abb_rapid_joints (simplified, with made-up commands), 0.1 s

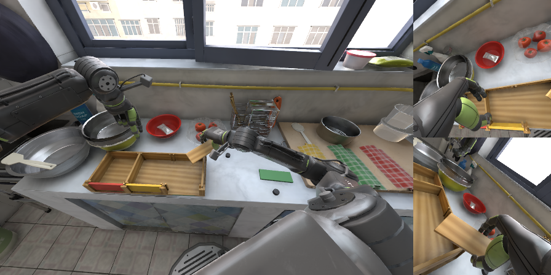R joints 20 55 -28 130 29 -64 39, 465 -216 148, 28 6 -96, 93 24 29, 51, tips 15 13 124, 24 79 126, 6 78 125, -10 43 56, -22 42 51. L joints 100 19 -88 80 82 -86 58, 539 39 270, -31 1 -95, -95 5 31, 34, tips 15 -22 125, 24 -71 126, 6 -71 125, -10 -40 66, -21 -39 59. Torso joints 423. Base. Head -25 45. Camera 97 -36 614, 64 -30 -71, -42 -91 0
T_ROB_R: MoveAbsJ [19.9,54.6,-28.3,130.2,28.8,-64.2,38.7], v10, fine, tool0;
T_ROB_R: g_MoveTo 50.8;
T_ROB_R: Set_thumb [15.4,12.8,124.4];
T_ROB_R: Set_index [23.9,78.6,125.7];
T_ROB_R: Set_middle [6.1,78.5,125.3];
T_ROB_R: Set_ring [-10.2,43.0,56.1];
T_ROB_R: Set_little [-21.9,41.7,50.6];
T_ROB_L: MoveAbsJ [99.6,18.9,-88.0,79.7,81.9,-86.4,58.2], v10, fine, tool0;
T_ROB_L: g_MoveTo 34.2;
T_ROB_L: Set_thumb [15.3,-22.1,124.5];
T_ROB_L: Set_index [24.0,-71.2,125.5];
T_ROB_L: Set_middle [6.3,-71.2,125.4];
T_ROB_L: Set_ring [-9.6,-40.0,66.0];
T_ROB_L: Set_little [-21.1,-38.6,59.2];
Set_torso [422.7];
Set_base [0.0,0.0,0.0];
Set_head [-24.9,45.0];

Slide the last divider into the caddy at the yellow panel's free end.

T_ROB_R: MoveAbsJ [19.9,47.9,-30.0,131.6,17.0,-66.9,42.5], v300, fine, tool0;
T_ROB_R: g_MoveTo 36.2;
T_ROB_R: Set_thumb [16.7,23.8,123.4];
T_ROB_R: Set_index [22.9,74.2,124.7];
T_ROB_R: Set_middle [6.0,73.8,124.5];
T_ROB_R: Set_ring [-10.5,42.5,55.9];
T_ROB_R: Set_little [-21.2,40.9,51.1];
T_ROB_L: g_MoveTo 34.5;
T_ROB_L: Set_thumb [15.3,-21.9,124.7];
T_ROB_L: Set_index [24.0,-71.3,125.6];
T_ROB_L: Set_middle [6.8,-71.4,125.0];
T_ROB_L: Set_ring [-9.7,-40.0,65.8];
T_ROB_L: Set_little [-21.6,-38.9,58.5];
Set_base [-0.1,0.0,0.0];
